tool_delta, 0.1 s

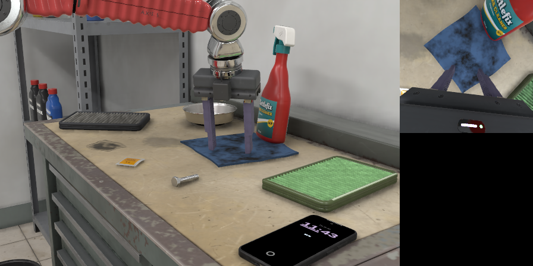R 65 291 968, 8 98 20, 94 -1 -33, 70. Camera 1216, 0 26 96, 100 0 0

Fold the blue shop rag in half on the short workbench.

R496499509500500499500
